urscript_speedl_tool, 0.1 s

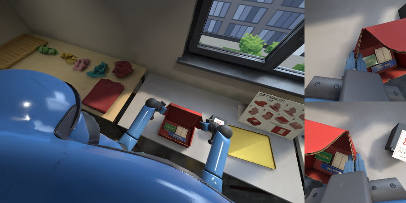R 356 786 307, -9 84 53, 100 7 7, 7. L 96 785 421, 45 84 29, 63 -7 -77, 7. Base. Camera 1746, 0 85 53, 100 0 0

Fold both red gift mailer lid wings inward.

speedl(in_tool([-0.008, -0.030, 0.002, -0.35, 0.07, 0.38]), a=5) # right
rq_move(237) # right
speedl(in_tool([-0.005, 0.029, -0.002, 0.36, 0.07, -0.32]), a=5) # left
rq_move(244) # left
set_base([0.000, 0.000, 0.00])
